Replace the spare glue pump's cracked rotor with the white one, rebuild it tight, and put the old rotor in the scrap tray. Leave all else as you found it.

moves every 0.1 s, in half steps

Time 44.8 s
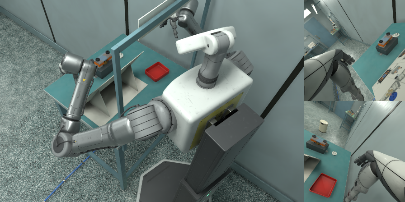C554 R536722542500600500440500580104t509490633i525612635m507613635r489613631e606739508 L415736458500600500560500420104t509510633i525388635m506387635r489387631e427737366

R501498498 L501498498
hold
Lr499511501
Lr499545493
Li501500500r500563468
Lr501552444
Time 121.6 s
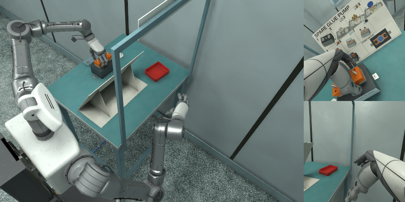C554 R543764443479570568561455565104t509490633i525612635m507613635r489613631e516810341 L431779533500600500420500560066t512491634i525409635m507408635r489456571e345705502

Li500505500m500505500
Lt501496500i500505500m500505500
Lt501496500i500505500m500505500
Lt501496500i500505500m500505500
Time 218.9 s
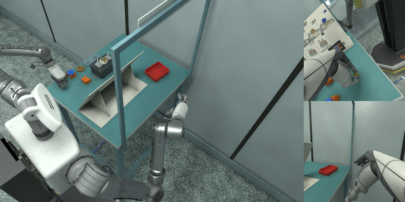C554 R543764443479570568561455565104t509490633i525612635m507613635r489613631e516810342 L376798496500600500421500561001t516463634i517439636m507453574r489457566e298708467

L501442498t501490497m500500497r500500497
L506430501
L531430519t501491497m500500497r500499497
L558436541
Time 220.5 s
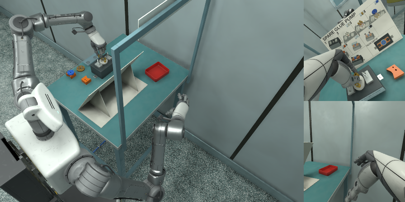C554 R543764443479570568561455565104t509490633i525612635m507613635r489613631e516810341 L433770537500600499421500561002t516463634i518439636m507452568r489454560e351697501

L513536509
hold
hold
hold
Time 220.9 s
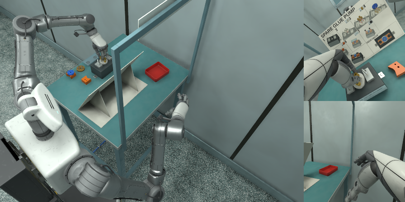C554 R543764443479570568561455565104t509490633i525612635m507613635r489613631e516810341 L434773538500600500421500561002t516463634i518439636m507452568r489454560e353698502

hold
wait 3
L499498497
L501502498
L502506496
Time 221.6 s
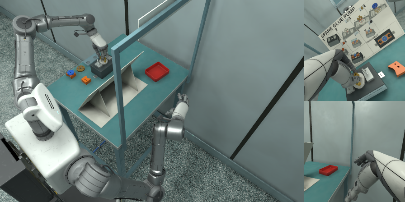C554 R543764443479570568561455565104t509490633i525612635m507613635r489613631e516810341 L434774538500600500421500561002t516463634i518439636m507452568r489454560e354698502

L502508496
L499508497
L499508497
L499508497
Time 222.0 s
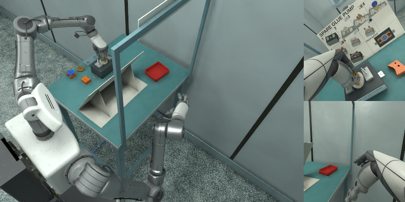C554 R543764443479570568561455565104t509490633i525612635m507613635r489613631e516810341 L435776538500600500421500561002t516463634i518439636m507452568r489454560e354699502

L499508497
L499510497
L499510497
L499510497t503490498i501509497
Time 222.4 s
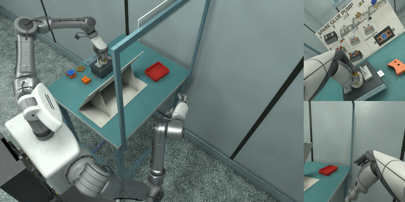C554 R543764443479570568561455565104t509490633i525612635m507613635r489613631e516810341 L435779538500600500421500561002t516463634i518439636m507452568r489454560e354700503

L499508497
L500508496
L500504496
hold
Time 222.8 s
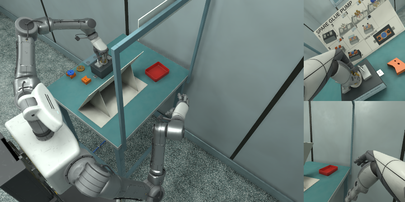C554 R543764443479570568561455565104t509490633i525612635m507613635r489613631e516810341 L435781538500600500421500561002t516463634i518439636m507452568r489454560e354701503

Lt503490497
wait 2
Lt502494498i501506498
L501498498t500499500i500501500
Lt500501500i500499500
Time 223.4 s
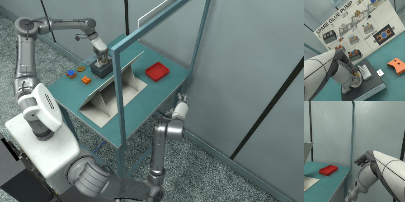C554 R543764443479570568561455565104t509490633i525612635m507613635r489613631e516810341 L435781538500600500421500561003t516464634i517438636m507452568r489454560e354701503

hold
Lt500501500i500499500
Lt500501500i500499500
Lt499504500i499496500
L499494497t499506500i499492499m500500502r500502504
